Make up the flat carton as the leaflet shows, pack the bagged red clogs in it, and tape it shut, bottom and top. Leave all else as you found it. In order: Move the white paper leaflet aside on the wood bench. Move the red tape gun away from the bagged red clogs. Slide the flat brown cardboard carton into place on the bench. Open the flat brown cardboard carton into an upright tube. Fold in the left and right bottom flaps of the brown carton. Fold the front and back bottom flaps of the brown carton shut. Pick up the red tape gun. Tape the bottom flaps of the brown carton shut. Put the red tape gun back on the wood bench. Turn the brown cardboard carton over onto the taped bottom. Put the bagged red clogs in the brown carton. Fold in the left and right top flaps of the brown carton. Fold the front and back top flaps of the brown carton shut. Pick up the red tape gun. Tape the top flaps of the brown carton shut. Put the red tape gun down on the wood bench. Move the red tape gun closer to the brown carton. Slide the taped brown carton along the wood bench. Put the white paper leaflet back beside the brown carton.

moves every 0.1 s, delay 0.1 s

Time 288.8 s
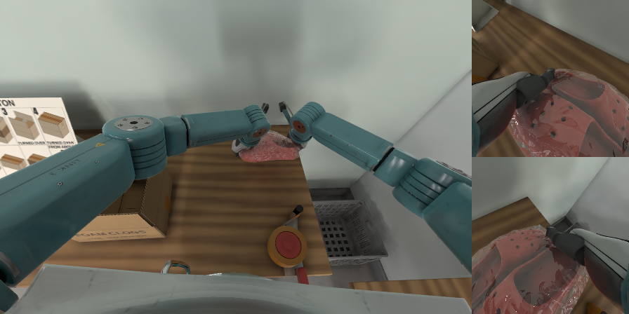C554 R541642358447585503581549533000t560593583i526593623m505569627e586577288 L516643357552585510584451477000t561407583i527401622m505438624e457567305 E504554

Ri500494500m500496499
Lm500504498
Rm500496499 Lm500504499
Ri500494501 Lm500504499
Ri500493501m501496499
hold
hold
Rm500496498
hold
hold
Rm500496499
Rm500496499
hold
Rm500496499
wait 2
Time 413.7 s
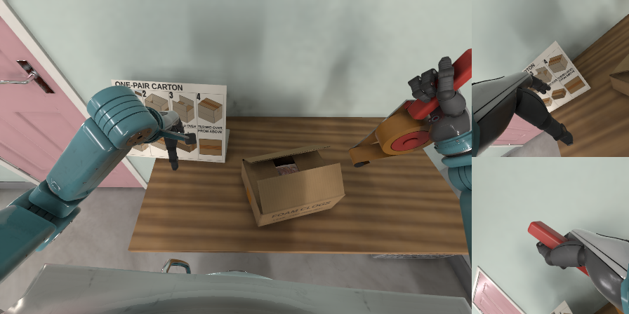C554 R581551332410464526534481592000t553568596i520539572m506539567e604598230 L463597330501600501507501400096t515512623i521396625m504394626e408590281 E504554

Re506505501 Le490493512
hold
hold
hold
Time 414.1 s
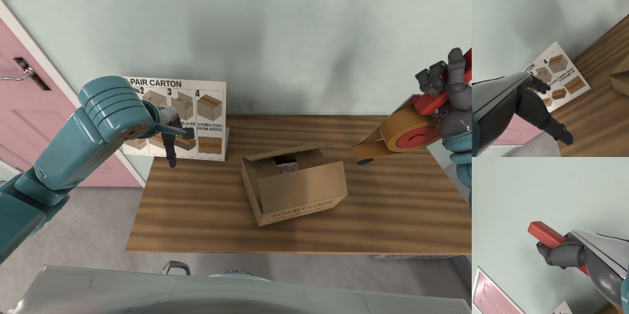C554 R581548331410464526534481592000t553568596i520539572m506539567e606598230 L462593329501600501507501400096t515512623i521396625m504394626e405585286 E504554

hold
hold
R504508506499497499500 L521505499500502500500t500496501i500505500m500505499e511496512
R509515512499494500500 L543509498500503500500e525494522
R513519516499493500500 L553509498500504500500t500496501i500503500m500504500e535495523
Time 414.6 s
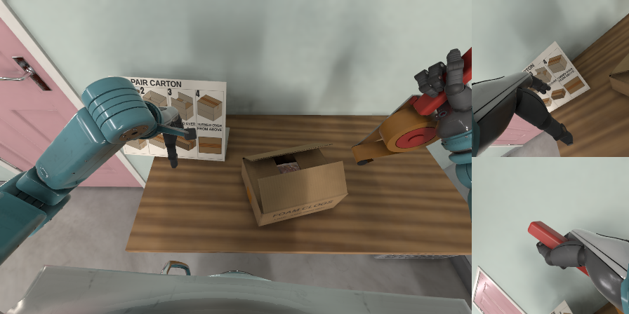C554 R581549332410464525533481593000t553568596i520539572m506539567e606598232 L466594329501600501506501400096t515511623i521397625m504395626e407584288 E504554

R513518515499493500500 L553508498500504500500t500496501m500504501e539499518
R512517513499494499500 L552509497500504500500t500497500m500503500e543502514
R512517513499494499500 L553509496500505500500i500495498e544503510
R512518515499494500500 L553510497500505499500t500493501i500497499m500501500e540497510
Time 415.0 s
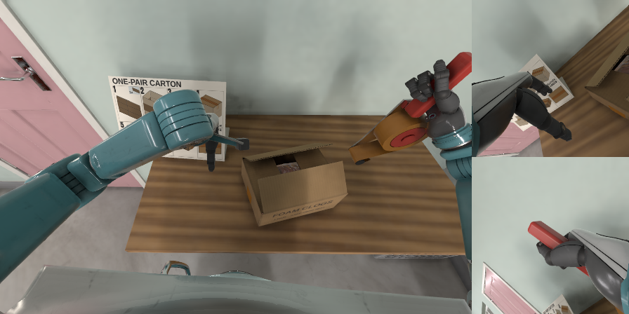C554 R587558338409463516524483596000t553568596i520539572m506539567e605597240 L488598328500600500500500400088t515506625i521405627m504400626e424583296 E504554

R511518515499494500500 L552510498500504499500t499500500i500493498e534485515
R508519513499494499500e494496526 L552510498500504500500i500496498e534477518
R506521511499494499500e493496525 L552510496500504500500t500503499e535473516
R502523509499496499500e495496519 L544519497500504499500e529483508
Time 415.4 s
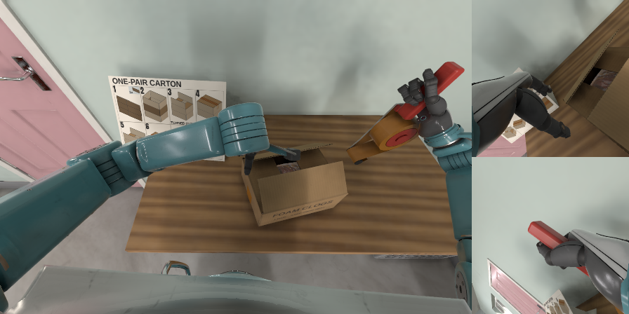C554 R591566344408462508515484598000t553568596i520539572m506539567e603595251 L511603326499600500493500400086t515503625i521403627m504401626e440578302 E504554

R499523506499497499500e496496513 L531529498e520498499
R495523502e495499509 L516536499
R493524500e494502505 L504538500500501499500i501497498
R492524499e494504503 L499536500i501497498
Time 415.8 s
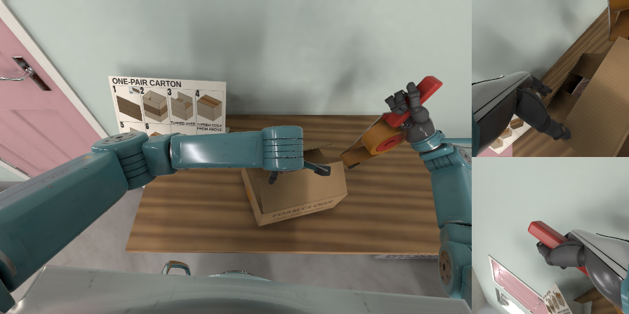C554 R591576346408461503510485598000t553568596i520539572m506539567e600594257 L525614326499600500490500400087t515505624i521405627m504401626e450575302 E504554

R491523498e494504502 L498533500i501496498
R491523497500499499500e493503502 L500529500i500495497
R492522497e494503503 L499527500i500494496
R495513499e497502502 L499518500t500499501i500495495
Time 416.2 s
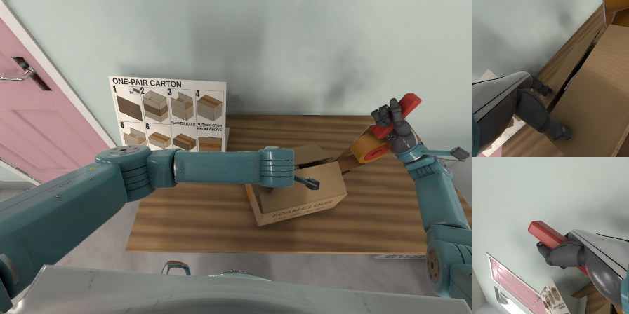C554 R588587346408461503510485598000t553568596i520539572m506539567e597596259 L525627326500600501489501401088t515506624i521403627m504401626e449581300 E504554

R498504501 Li501495496
Li500500501
L499505499i500502503m500498500
Li500504503
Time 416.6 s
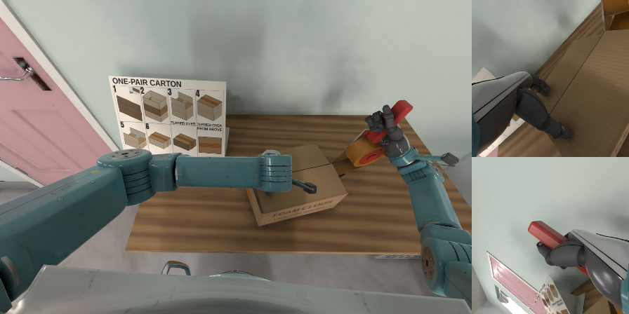C554 R587590345408461503509485598000t553568596i520539572m506539567e596596260 L525630326500600501489501401089t514504625i521398622m504403625e449582299 E504554

Lt501501500
hold
R500498501 Lt502501500m500497501
Lt502501499
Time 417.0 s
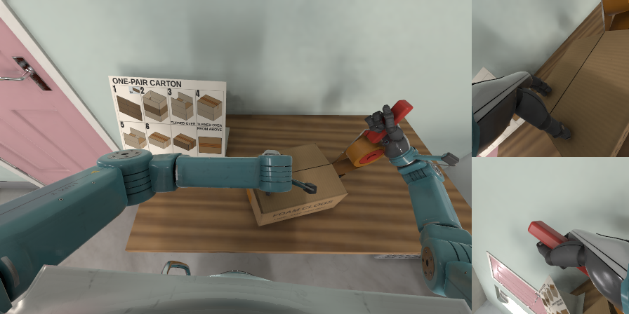C554 R587590345408461503509485598000t553568596i520539572m506539567e596596260 L525630326500600501489501401087t514504625i521402625m504403625e449582299 E504554

hold
Lt502502499
hold
R495500499500500498500 L498506499m500497500
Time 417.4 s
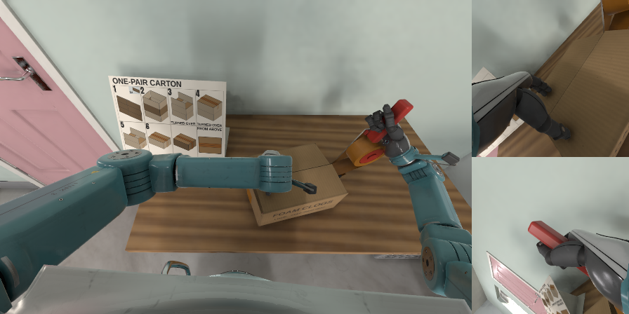C554 R587590346408461503509485598000t553568596i520539572m506539567e596596260 L525630326500600501489501401088t515505624i521402625m504402625e449582299 E504554

R485500496500498497500 L498509500
R482500494499498498500 L497512500m500496500
R486499496498499502500 L497513500t502501500
R492498498498500506500 L497512499t502501500
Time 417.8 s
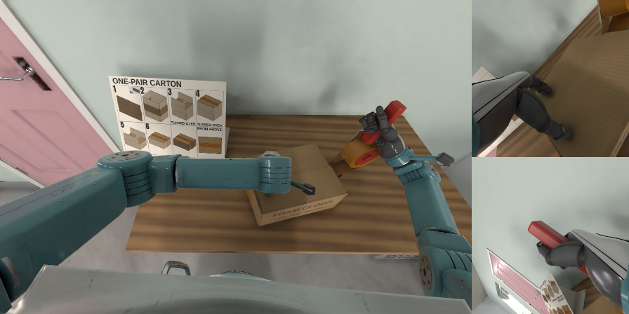C554 R581590344407462501507486599000t553568596i520539572m506539567e595599257 L525632326500600501489501401088t515505624i521402625m505403625e449582298 E504554

R493498499498500507500
R494496499498500506500
R495490500 Lm499495501
R496486500499499503500
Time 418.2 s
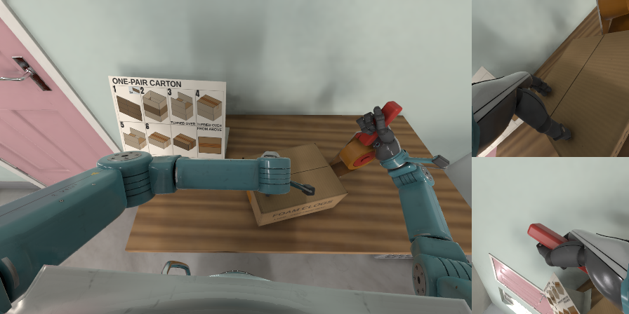C554 R580588343410457503509488599000t552567597i520539572m506538566e592601254 L525632326500600502489502401088t515505624i521402625m504403624e448583298 E504554

R496485500 Lt503501501
R496485501 Lm499494502
R496485501e501501494
R497485501e501501494
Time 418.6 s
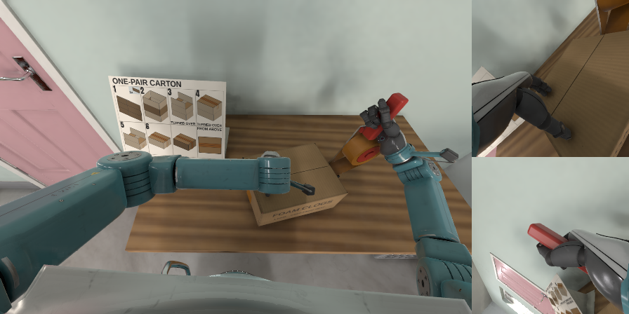C554 R579582343409458502508487599000t552567597i520539572m506538566e594601253 L525632326500600502489502401088t515505625i521402625m504403625e448583298 E504554

R497485501e500502495 Lm500493501
R497485501500500500500e503500496 Lt501500500i500502500m500498500
R496485500502500493500e509495497 Lt500495501i499505501m500501500
R491486499502500490500 Lt500489502i499508501m500504500
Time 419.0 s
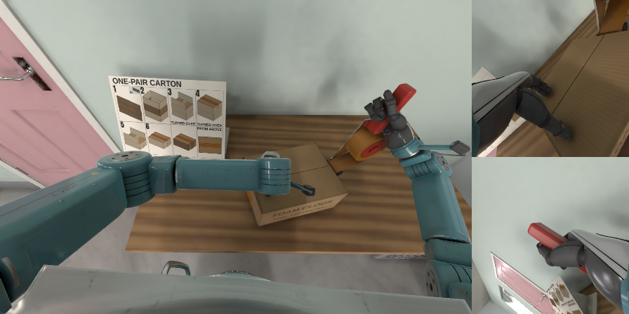C554 R579576343408461501507486599000t552567596i520539572m506539566e596600251 L525632326501600502489502401087t515505625i521403625m504403625e448583298 E504554

R484488497502500492500
R483494496501500495500 Lt500491502i500503501m500503501
R487502497500500497500 Lt500493501
R487506498500500498500 Lm500502501
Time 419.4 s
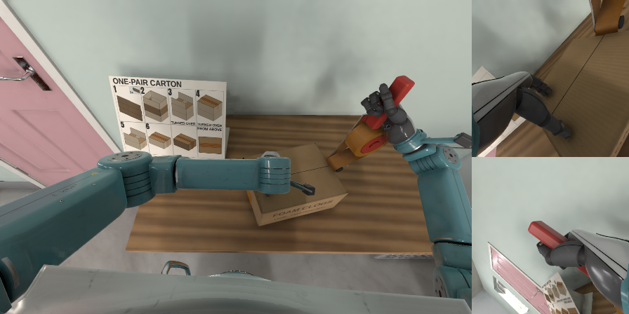C554 R573573341404471500506483598000t552568596i520539572m506539567e598600249 L525632326501600502489502401084t515503626i521406626m504403625e449583298 E504554

R480504498 Lt500491501i500504500m500503501
R475503496 Lt501489501i500505500m500504500
R473502495499500500500 Lt501489502m500504501
R471502494 Lt501491502i500503501m500503501
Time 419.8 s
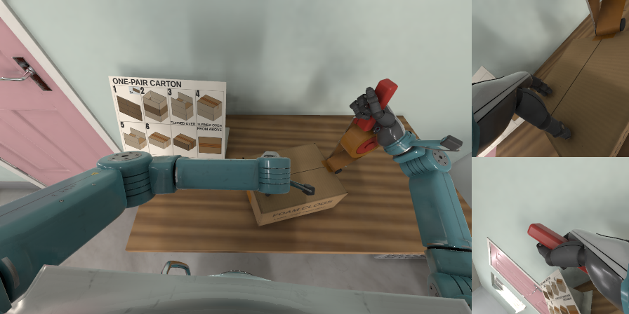C554 R565574340403475500505481598000t552567597i520540572m506538566e596602247 L525632327501600501489501401084t515504625i521407626m504403625e448583298 E504554

R469503493 Lt501494501i500501500m500502501
R472503495 Lt501496501i500499500m500501501
R474503496e490507492 Lt500494501i500501500m500503501
R474503495e491506492 Lt500493501i500502500
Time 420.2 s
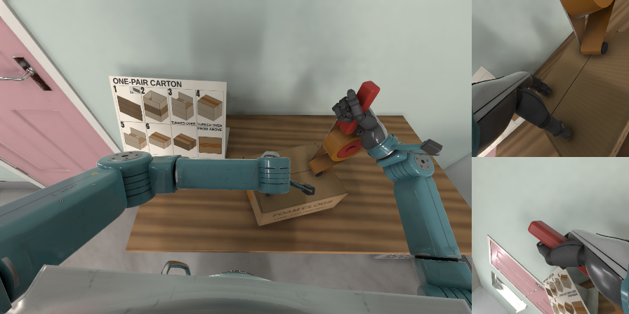C554 R553574337403474500505482598000t553568596i520540572m506539567e592605243 L525632327501600501489501401084t515503625i521406626m504402625e448583298 E504554

R474503494e490506492
R480503496e492504494
R490503499e496502497 Lt500495501i500500501m500502501
Re499501499 Lt500496500i500499500
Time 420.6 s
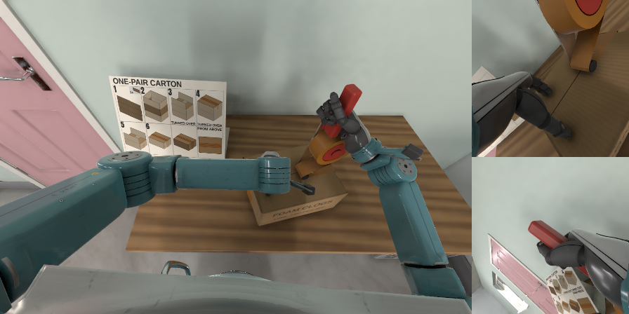C554 R544574335404473501506482598000t553568595i520540572m506539567e589607241 L525632327501600501489501401084t515504625i521407626m504402625e449583299 E504554

Lt500498500i500498500m500501501
L497512500t500496501i500499500
R500503501 L497505500500499501500t501486502i500507500m500508500
R499502501500500500500 L497493499503498501500t501472501i500517500m500512500
R498502500 L497481498506497500500t501462499i500523500m500515500
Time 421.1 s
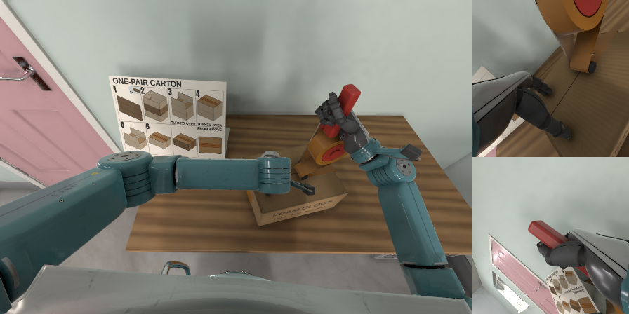C554 R543574334404473500506482598000t553568595i520540572m506539567e589607240 L525632326500600501489501401083t515503625i521407627m505402625e448583298 E504554

R497501500 L498472498507496499500t501468496i500519498m500512499
R498501499 L494472500507497499500t502475491i500518495m500515498
L487476503506500500500t499501499i500506499m500501500e488490508
L480479505505501500500i500503500m500503501e481489509
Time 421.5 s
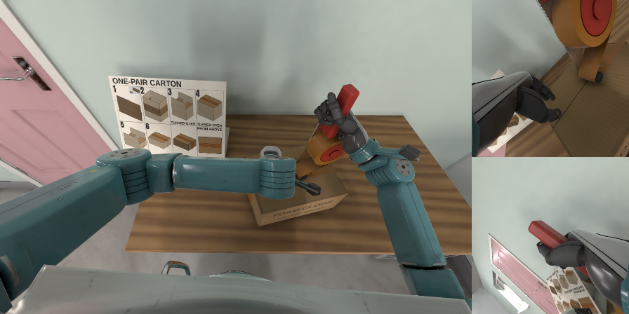C554 R542574334404472500506482598000t553568595i520540572m506539567e588607240 L523622326501599511494511401022t517464623i521432625m505420624e448581299 E504554

R500501501500501500500 L478479506505501500500i500499502m500505502
L479479506505502500500m500511501
R500501500500500500500 L480480506505502500500m500512500
L479482506505502500500t501490498i500507499m500502499
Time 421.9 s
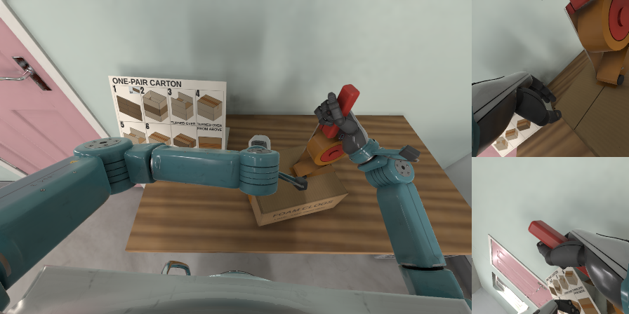C554 R543574334404472501506482598000t553568595i520540572m506539567e588607239 L515613328502598519492519402025t515471624i521435625m505427626e439577303 E504554

L478481507505501500500t502478492i500515495m500503497
L483473510504502500500t500501500i500501500m500501500
L491460514503504500500i500494501m500504501e486476510
L496451518502506500500t499514504e490468513
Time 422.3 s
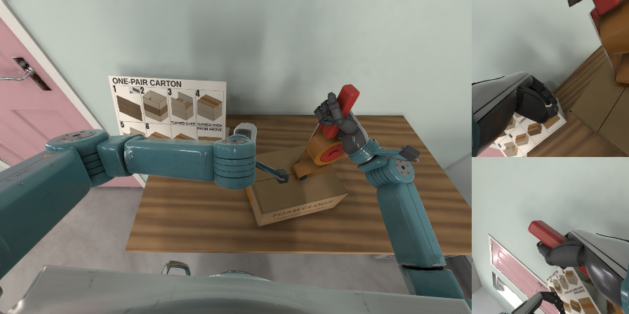C554 R542574334404472501506482598000t553568595i520540572m506539567e588607240 L506603332503597525489526404004t516457620i521445623m505433624e430573304 E504554

L496447520501506500500
R489500498501500499500 L497446519501506500500
R470500493501500496500 L498446519501506500500
R455501489501500494500 L498447518501506499500
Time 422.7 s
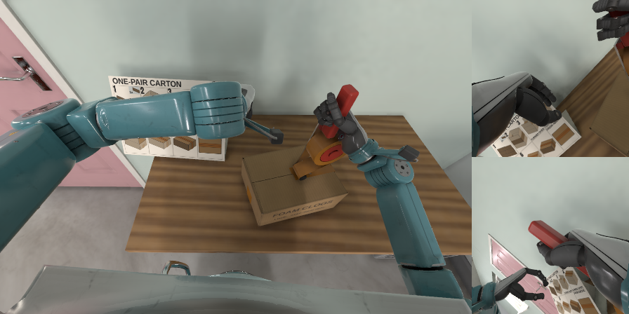C554 R541574334404473501506482598000t553568595i520540572m506539567e588607239 L505581340505596527481528406021t515471624i521435625m505435625e426560309 E504554

R452502487502500494500 L497447519502506499500e495469506
R453502487502500494500 L497447519502506500500e496468505
R453503487502500493500 L497447518502506500500e497469503
R452504488502500492500e502498506 L507459514500507500500
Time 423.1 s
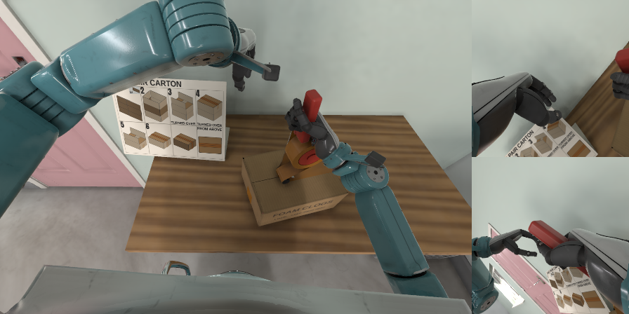C554 R521575329402481500504479598000t553568595i520540572m506539567e584609238 L504558348508595529473530409021t515471624i521435625m505436625e425547312 E504554

R451505488502500492500e503498511 L524480509497507501500
R453506489502500492500e500499513 L537496505495508502500
R454507489502500491500e488502511 L540500503495508502500
R454508489502500491500e470508503 L538500503495508502500
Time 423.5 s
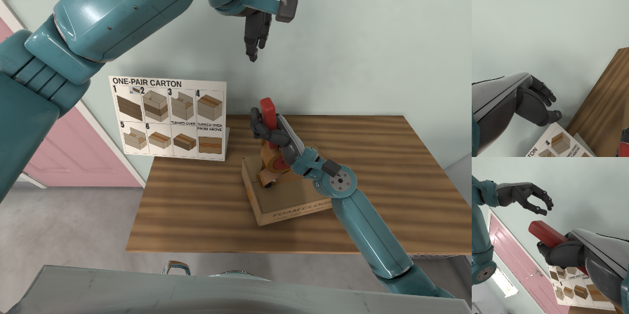C554 R501577324400493500502475597000t553568595i520540572m506539567e584608242 L513547352509597524462526411021t515471624i521435625m505436625e433539313 E504554

R453507489501500492500e461510498 L538500504494508502500
R462506491501500491500e468507499 L532504502495506502500
R477505494502500491500 L520511499496503502500
R489503497503500490500 L510515496496502503500
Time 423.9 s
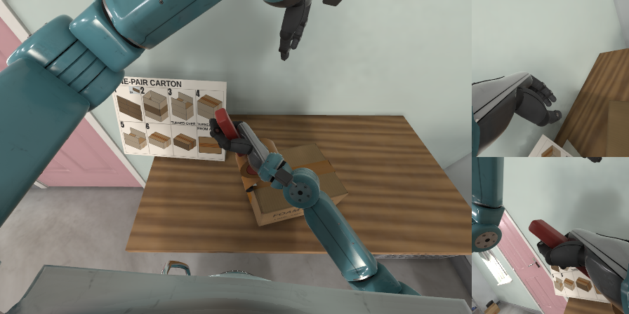C554 R482580319400507499498473596000t552569595i520540572m506539567e571611243 L528548353508599515452517414021t515471624i521435625m505436625e447536313 E504554

R491503497503500488500e494499505 L505516495496502503500
R487506496504500486500e492499506 L506521493495502503500
R479513494504500483500e483501503 L509528491492502504500
R474519493504500481500e477501501 L511533489491503506500e512507498
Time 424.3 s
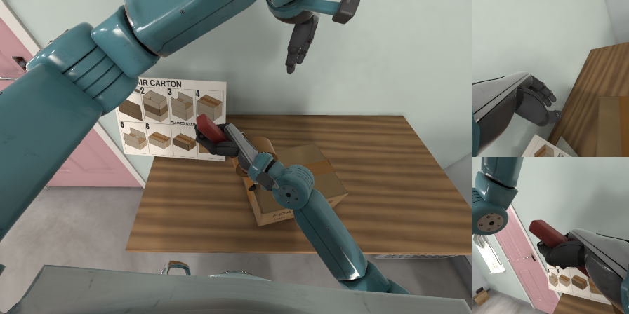C554 R477583318402522500493469595000t552569595i520540572m506539567e567611244 L531555350504600508449509414021t515471624i521435625m505436625e451538313 E504554

R473522493504500480500e482500506 L511536489491503506500e510501498
R475524494505500480500e486499508 L511536490491503506500e509496498
R478525494505500480500e484499505 L511535491491503506500e511494498
R480526494505500480500e481498503 L511534491491503505500e514495497
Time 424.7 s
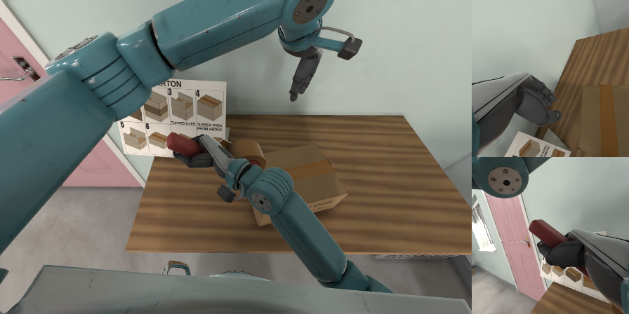C554 R466594315411546502485467593000t552569595i520540572m506539567e560611245 L536570345495600494445493417021t515471624i521435625m505436625e456539312 E504554

R481526494504500480500e486497508 L511534490491503505500e517496496
R482528495504500480500e493496515 L511535491491503506500e520498494
R485530496505500481500e497495519 L512535491491503506500e524505492
R490524497504500485500e498495516 L510527493493502504500e520509493
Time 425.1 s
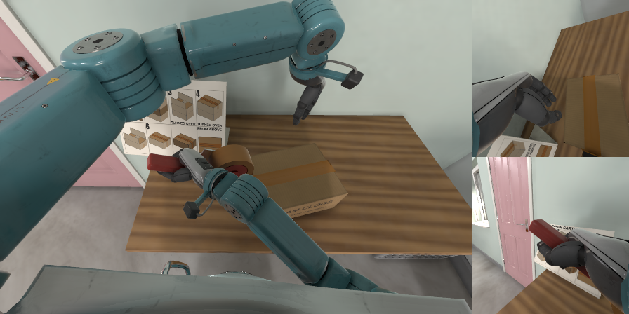C554 R458606313427568506476467591000t552569595i520540572m506539567e554611248 L540585341486597481443476421021t515471624i521435625m505436625e463537310 E504554

R496512498502500491500e499497510 L505514496
hold
L500500500500500500500
R501498500500500497500 L500499500
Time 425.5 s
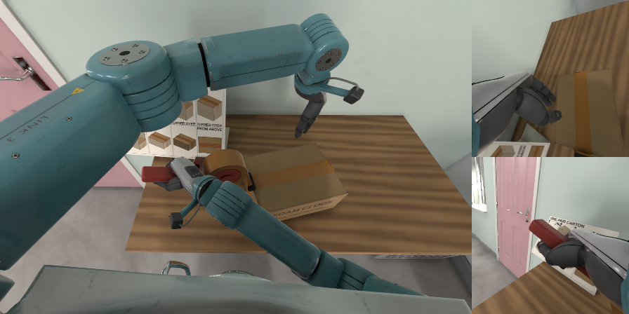C554 R456613312435576508472467590000t552569595i520540572m506539567e554609252 L542592339482595476443469424021t515471624i521435625m505436625e468540308 E504554

R501499500
hold
R499501499500499497500 L501511498
R498505497500498495500 L504532494499500501500
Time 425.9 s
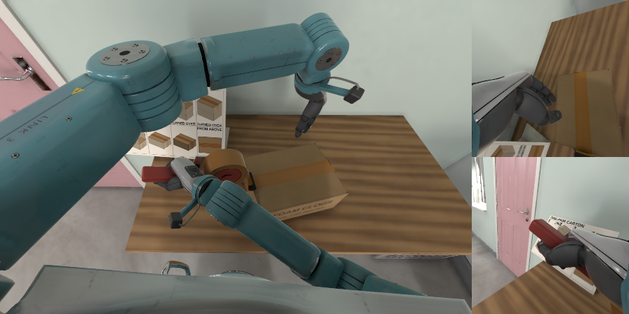C554 R456613312436577508472467590000t552569595i520540572m506539567e554609252 L542592339481595475443469424021t515471624i521435625m505436625e468540308 E504554

R497508497500498493500 L506548490
R497509498501498493500e499497508 L506552489499501501500
R497509499502499493500e501496510 L506551489
R497510499502500492500e500496509 L507550488499500501500
